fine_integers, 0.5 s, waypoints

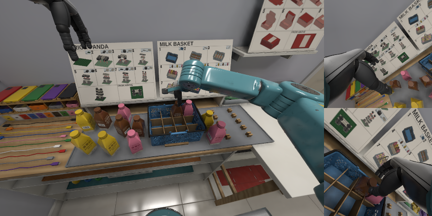R 569 -168 167, 3 -7 -100, 99 -10 4, 43, tips 15 18 125, 21 76 125, 4 76 125. L 534 149 426, 0 0 -100, -100 0 0, 87, tips 15 4 124, 21 -97 126, 4 -98 125. Camera 169 -15 515, 71 -13 -69, -18 -98 0
56901,-16751,16688,22750,20533,-399,4349,1481,1753,12470,2054,7572,12539,406,7633,12539,53356,14904,42573,-22194,22197,-10,8692,1540,428,12441,2106,-9700,12558,415,-9827,12528

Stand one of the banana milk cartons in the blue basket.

55212,-22863,21335,21800,21704,-324,4422,1463,1768,12470,2057,7555,12538,402,7625,12542,49625,16244,34091,-22218,22207,6,4825,1538,-1623,12442,2105,-7957,12558,418,-8073,12531
